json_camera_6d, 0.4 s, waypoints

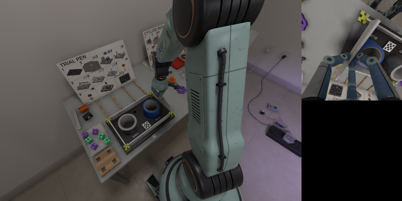R 51 -30 744, 1 59 81, -82 46 -33, 2, tips 0 -12 147, 6 4 145, -6 4 146. Base. Camera 710, 0 -60 -80
{"arm": {"position": [0.051, -0.030, 0.744], "rotation": [0.569, 0.658, -0.493, -0.822, 0.464, -0.329], "gripper": 0.002, "thumb": [0.000, -0.012, 0.147], "index": [0.006, 0.004, 0.145], "middle": [-0.006, 0.004, 0.146]}, "base": [0.000, 0.000, 0.000]}

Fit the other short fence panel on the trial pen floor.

{"arm": {"position": [0.057, -0.014, 0.771], "rotation": [0.625, 0.646, -0.439, -0.781, 0.513, -0.357], "gripper": 0.003, "thumb": [0.000, 0.006, 0.136], "index": [-0.004, -0.010, 0.136], "middle": [0.005, -0.011, 0.136]}, "base": [0.000, 0.000, 0.000]}
